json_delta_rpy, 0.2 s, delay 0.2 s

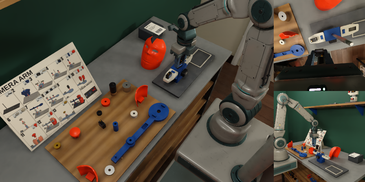R 378 -108 196, 0 3 -100, -18 -98 -3, 31. Base. Camera 50 613 946, 39 -49 -78, -78 -63 0

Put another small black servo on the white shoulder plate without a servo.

{"arm": {"position": {"x": 2.9, "y": -43.8, "z": -0.6}, "rotation": {"roll": -0.3, "pitch": -0.1, "yaw": 3.3}, "grip": 0.00}}
